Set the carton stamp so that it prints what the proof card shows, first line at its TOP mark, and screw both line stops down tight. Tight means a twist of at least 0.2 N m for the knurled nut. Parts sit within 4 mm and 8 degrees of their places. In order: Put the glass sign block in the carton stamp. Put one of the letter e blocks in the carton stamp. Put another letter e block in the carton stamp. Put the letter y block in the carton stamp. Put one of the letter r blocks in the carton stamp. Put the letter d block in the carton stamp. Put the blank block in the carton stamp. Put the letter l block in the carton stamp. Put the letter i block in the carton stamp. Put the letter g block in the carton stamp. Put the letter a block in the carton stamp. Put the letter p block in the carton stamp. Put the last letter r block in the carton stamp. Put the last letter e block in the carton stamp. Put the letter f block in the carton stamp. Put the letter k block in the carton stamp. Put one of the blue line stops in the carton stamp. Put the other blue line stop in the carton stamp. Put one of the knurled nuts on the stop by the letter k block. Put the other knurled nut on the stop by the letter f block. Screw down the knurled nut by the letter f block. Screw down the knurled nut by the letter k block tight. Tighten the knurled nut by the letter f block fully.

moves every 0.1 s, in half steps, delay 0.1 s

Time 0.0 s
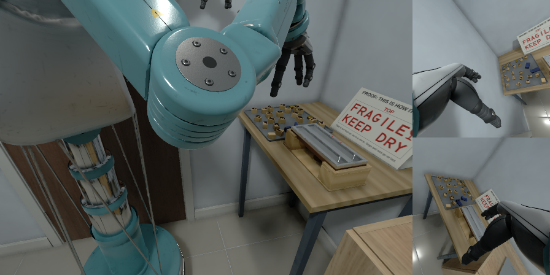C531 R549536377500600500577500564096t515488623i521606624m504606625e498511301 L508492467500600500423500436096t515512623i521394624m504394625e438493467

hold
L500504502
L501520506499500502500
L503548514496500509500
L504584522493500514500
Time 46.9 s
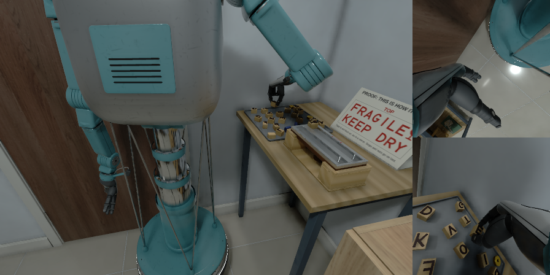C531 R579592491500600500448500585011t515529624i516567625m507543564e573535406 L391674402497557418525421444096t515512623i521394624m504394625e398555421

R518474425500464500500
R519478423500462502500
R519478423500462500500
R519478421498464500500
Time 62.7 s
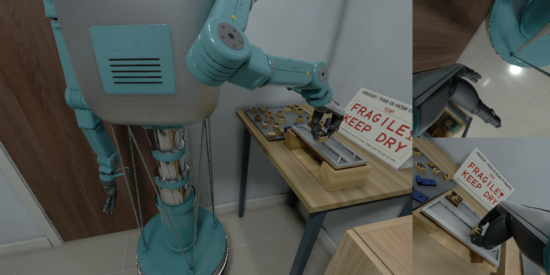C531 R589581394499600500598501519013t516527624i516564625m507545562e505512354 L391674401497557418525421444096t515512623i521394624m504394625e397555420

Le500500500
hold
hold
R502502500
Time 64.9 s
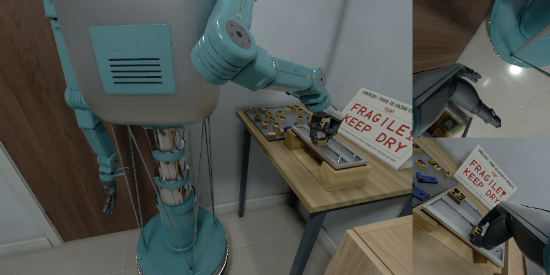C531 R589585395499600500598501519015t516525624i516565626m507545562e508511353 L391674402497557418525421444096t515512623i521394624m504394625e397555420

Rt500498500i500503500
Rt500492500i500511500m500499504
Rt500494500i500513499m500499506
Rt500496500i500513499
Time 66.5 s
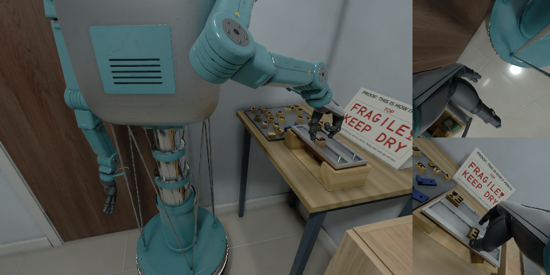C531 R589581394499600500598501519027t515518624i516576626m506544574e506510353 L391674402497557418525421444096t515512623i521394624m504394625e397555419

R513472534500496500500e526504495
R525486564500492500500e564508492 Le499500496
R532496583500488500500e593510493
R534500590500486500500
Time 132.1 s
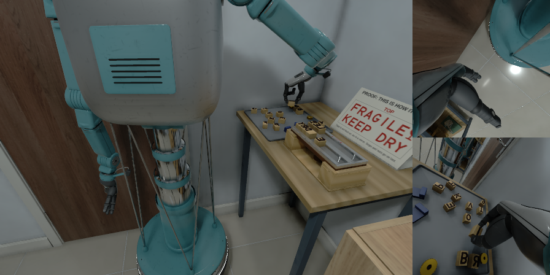C531 R597590488501600500402501522012t515527624i515564625m507544565e584524432 L391674401497557418525421444096t515512623i521394624m504394625e397555420

R502474413500486502500
R502474413499486502500e517462423
R502476413499488502500
R502476413500488500500
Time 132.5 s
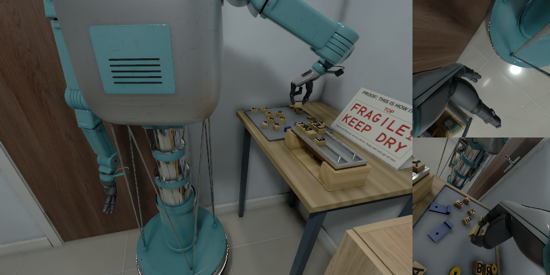C531 R597584469500600500401500512013t515527624i515564625m507545563e588518413 L391674402497557418525421444096t515512623i521394624m504394625e397555420

R502474413500486500500
R500474413498486500500
R499474416496486501500
R501480415498486500500
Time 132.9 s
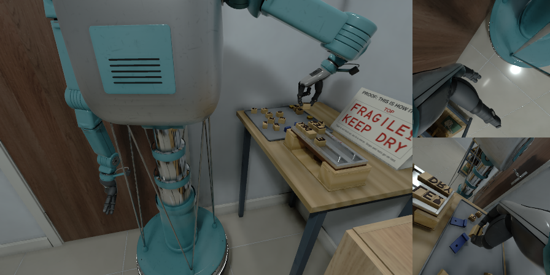C531 R597578451501600500400501503013t515527624i515564625m507545563e588512398 L391674401497557418525421444096t515512623i521394624m504394625e397555420

R500490413498488500500
R500496411498488500500
R499496409498486500500
R499496407498486500500
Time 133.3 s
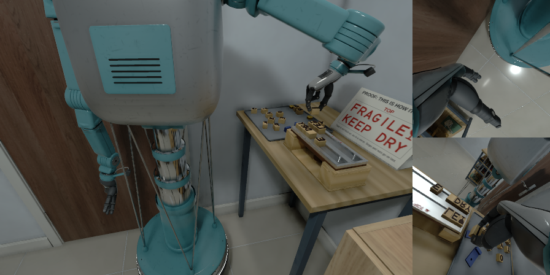C531 R598576432501600500400501493013t515527624i515564625m507545563e582510385 L391674401497557418525421444096t515512623i521394624m504394625e397555420

R499498407498488500500
R498500414498488500500
R501498423500490500500e478478462
R500502444500492500500
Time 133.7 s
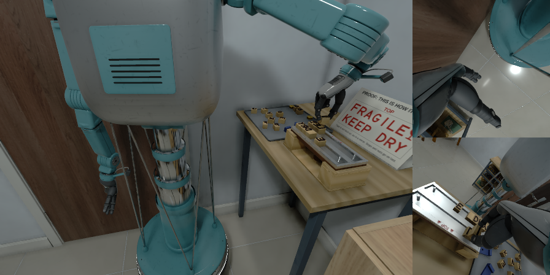C531 R597575413501600500401501484013t515527624i515564625m507545563e576508374 L391674401497557418525421444096t515512623i521394624m504394625e397555420

R498512468498494500500
R499520488
R500524502
R500524506
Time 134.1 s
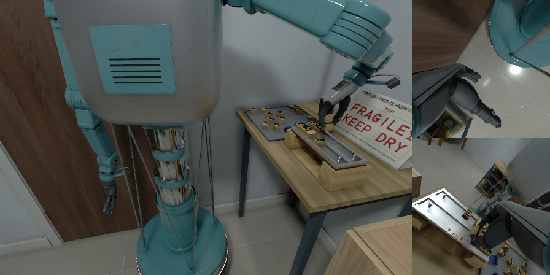C531 R597578407500600499402500481013t515527624i515564625m507545563e574506371 L391674402497557418525421444096t515512623i521394624m504394625e397555420

R500522506
R499514504
hold
hold
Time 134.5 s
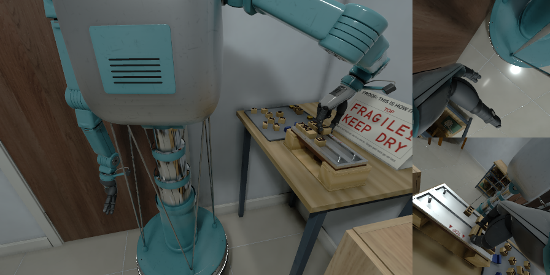C531 R597582408500600499402500481013t515527624i515564625m507545563e574508372 L391674402497557418525421444096t515512623i521394624m504394625e397555420

R500500500
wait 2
R500502502500498500500
R500504502500496500500
R500508502
R500510502
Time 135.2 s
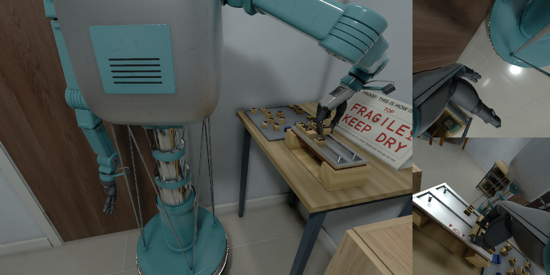C531 R597582408500600499402500479013t515527624i515564625m507545563e575508373 L391674402497557418525421444096t515512623i521394624m504394625e397555420

R500510500
R500508500
R500508502
hold
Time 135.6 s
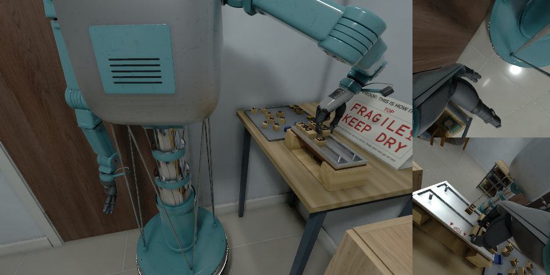C531 R597584408500600499402500479013t515527624i515564625m507545563e575509374 L391674402497557418525421444096t515512623i521394624m504394625e397555420

R499502504
hold
hold
hold
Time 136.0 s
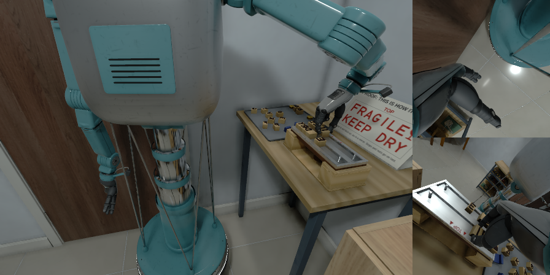C531 R597585409500600499402500479013t515527624i515565625m507545563e575509374 L391674402497557418525421444096t515512623i521394624m504394625e397555420

Rt500507499i501493499
Rt499500500i500499500
Rt500499500i500501500
Rt500498500i500501500
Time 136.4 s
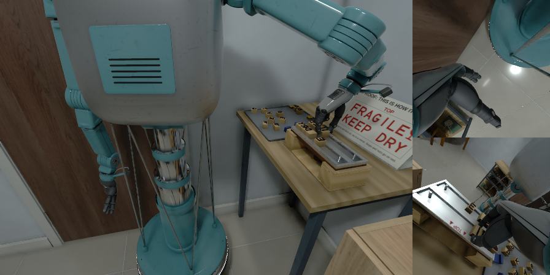C531 R597585409500600499402500479014t515526625i515566626m507545563e575509374 L391674401497557418525421444096t515512623i521394624m504394625e397555420

Rt500498500i500502500
Rt500497500i500502500
Rt500496500i500505500m500499504
Rt500497500m500498507
Rt500499500m500499509
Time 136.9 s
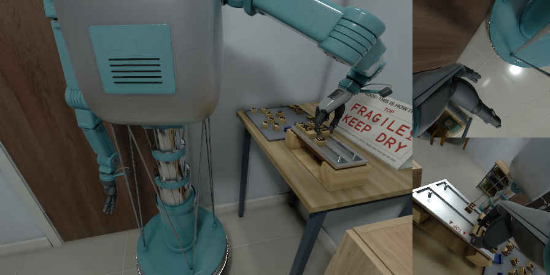C531 R597585409500600499402500479019t515523625i515569626m507544563e575509374 L391674402497557418525421444096t515512623i521394624m504394625e397555420

hold
Rm500501505
hold
hold
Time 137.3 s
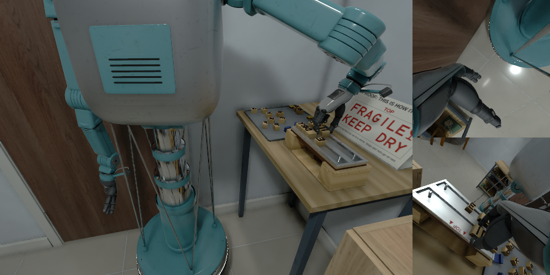C531 R597585409500600499402500479021t515522625i515571626m507543572e575509374 L391674402497557418525421444096t515512623i521394624m504394625e397555420

hold
R498490500
R498482500i499501499
R500474500
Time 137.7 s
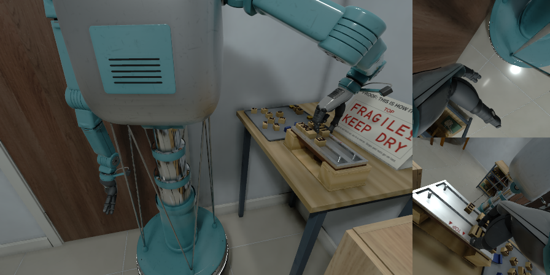C531 R597583409500600499402500479021t515522625i515572626m507544574e575509374 L391674402497557418525421444096t515512623i521394624m504394625e397555420

R500468502
R498466509500502500500
R491468521i500500501
R477478545500506500500
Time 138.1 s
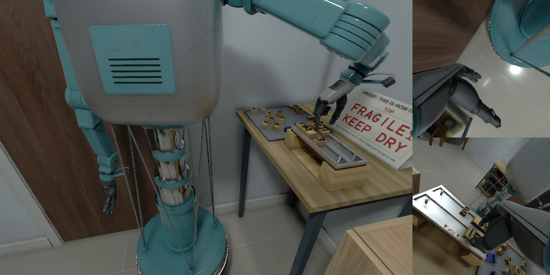C531 R597577410501600499402500480021t515522625i515572625m507544574e575507372 L391674402497557418525421444096t515512623i521394624m504394625e397555420

R464490569500510500500
R461500580500512500500
R459502583500512502500
R461504582502512501500
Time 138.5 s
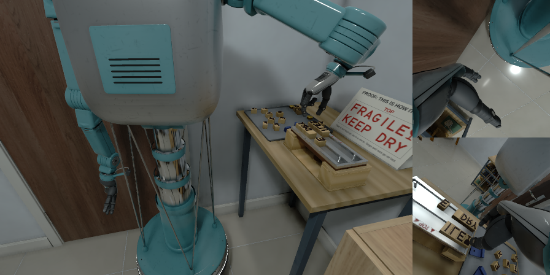C531 R589575425501600499401501487021t515522625i515573626m507544574e576509375 L391674402497557418525421444096t515512623i521394624m504394625e397555420

R461506582502512501500e520516536
R461510580500512500500 Le500500498
R461516580500512500500
R465522579502510501500
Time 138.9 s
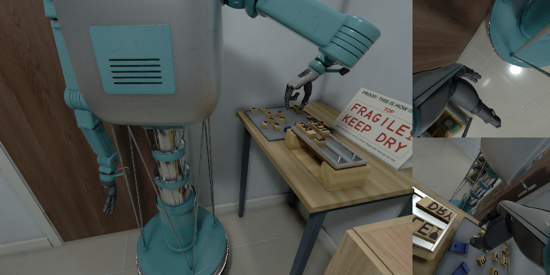C531 R581577442501600499400501495021t515522625i515572626m507544574e580513383 L391674402497557418525421444096t515512623i521394624m504394625e397555419

R467526579502510501500
R465526579502512500500
R461524580502512500500
R461524580502512501500
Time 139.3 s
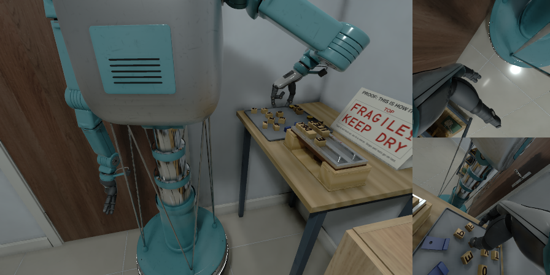C531 R573582459500600499400501504021t515522625i515572626m507544574e583518394 L391674402497557418525421444096t515512623i521394624m504394625e397555420

R463526580502512501500
R462526578502510500500
R462526578502510500500
R462524578502512500500
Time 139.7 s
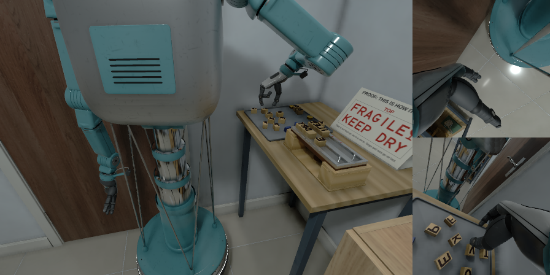C531 R565587476500600499401500511021t515522625i515572626m507544574e583524407 L391674402497557418525421444096t515512623i521394624m504394625e397555420

R462522576500512500500
R466520569500510502500
R472520559502508501500
R480524536502506500500
